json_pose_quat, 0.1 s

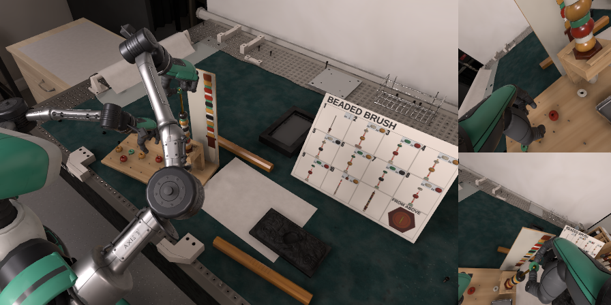R 595 9 1154, 3 14 -99, 98 -21 0, 7, tips 18 31 106, 18 61 108, 7 44 67, -10 41 60, -21 40 55. L 554 154 887, 0 0 -100, -99 -13 0, 23, tips 15 -21 124, 15 -73 125, 6 -44 75, -10 -41 66, -22 -39 60. Base. Camera 116 -598 1706, 52 47 -72, 66 -75 -1
{"right": {"position": [0.595, 0.009, 1.154], "rotation": [0.044, -0.777, -0.626, -0.055], "gripper": 0.007, "thumb": [0.018, 0.031, 0.106], "index": [0.018, 0.061, 0.108], "middle": [0.007, 0.044, 0.067], "ring": [-0.010, 0.041, 0.060], "little": [-0.021, 0.040, 0.055]}, "left": {"position": [0.554, 0.154, 0.887], "rotation": [0.000, -0.753, 0.658, 0.000], "gripper": 0.023, "thumb": [0.015, -0.021, 0.124], "index": [0.015, -0.073, 0.125], "middle": [0.006, -0.044, 0.075], "ring": [-0.010, -0.041, 0.066], "little": [-0.022, -0.039, 0.060]}, "base": [0.000, 0.000, 0.000]}

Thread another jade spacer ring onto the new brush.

{"right": {"position": [0.596, 0.009, 1.151], "rotation": [0.044, -0.777, -0.626, -0.054], "gripper": 0.004, "thumb": [0.018, 0.032, 0.106], "index": [0.019, 0.058, 0.107], "little": [-0.021, 0.041, 0.055]}, "left": {"thumb": [0.015, -0.020, 0.124], "index": [0.016, -0.073, 0.125], "middle": [0.006, -0.043, 0.074], "little": [-0.021, -0.038, 0.059]}}
